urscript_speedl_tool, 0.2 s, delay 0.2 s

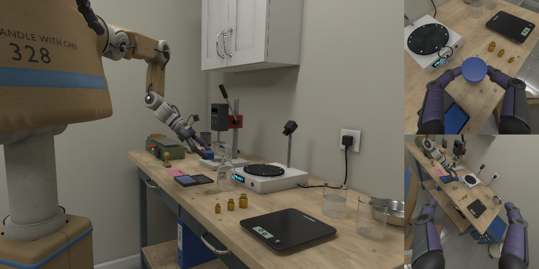R -132 -145 517, 46 45 76, 88 -36 -32, 126, tips 0 -74 146, 0 74 147. L 23 229 1025, 72 64 -27, -35 0 -94, 39, tips 0 33 146, 0 -23 146. Camera 380, 0 15 99, 100 -1 0

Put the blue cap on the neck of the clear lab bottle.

speedl(in_tool([0.000, 0.000, 0.000, 0.00, 0.00, 0.00]), a=5) # right
rq_move(0) # right
set_thumb([0.000, 0.000, 0.000]) # right
set_index([0.000, 0.000, 0.000]) # right
speedl(in_tool([0.015, -0.057, -0.005, 0.05, -0.01, -0.07]), a=5) # left
rq_move(207) # left
set_thumb([0.000, 0.000, 0.000]) # left
set_index([0.000, 0.000, 0.000]) # left
